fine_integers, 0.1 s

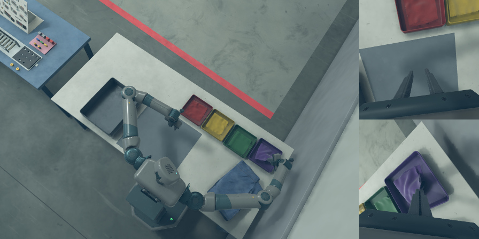R 711 -561 869, 24 25 -94, -65 -67 -34, 3. L 463 198 947, 0 0 -100, -3 -100 0, 40. Base. Camera -114 -152 2976, 30 16 -94, 58 -82 5
71131,-56124,86884,-26039,10565,-1857,275,46282,19758,94729,31412,-435,-4,4002,0,0,0

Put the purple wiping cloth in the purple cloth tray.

70932,-56196,86628,-26018,10565,-1865,0,46277,19781,94730,31412,-436,-8,4001,3,-8,-4
